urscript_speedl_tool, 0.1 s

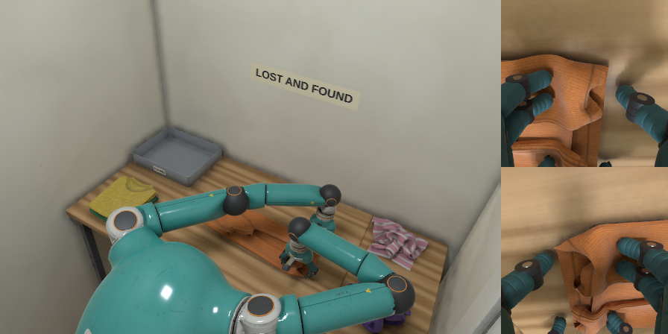R 200 1063 790, 11 98 15, -81 0 58, 57, tips 0 -37 146, 12 37 147, -12 36 147. L 273 1063 886, -3 100 -4, 81 0 -58, 58, tips 0 38 146, 12 -37 147, -12 -37 147. Base. Camera 1885, 2 63 78, 100 -4 0

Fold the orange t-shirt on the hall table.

speedl(in_tool([0.000, -0.028, -0.025, 0.00, 0.00, 0.00]), a=5) # right
rq_move(139) # right
set_thumb([0.000, 0.000, 0.000]) # right
set_index([0.000, 0.000, 0.000]) # right
set_middle([0.000, 0.000, 0.000]) # right
speedl(in_tool([-0.004, 0.022, -0.029, 0.00, 0.00, 0.00]), a=5) # left
rq_move(138) # left
set_thumb([0.000, 0.000, 0.000]) # left
set_index([0.000, 0.000, 0.000]) # left
set_middle([0.000, 0.000, 0.000]) # left
set_base([0.000, 0.000, 0.00])
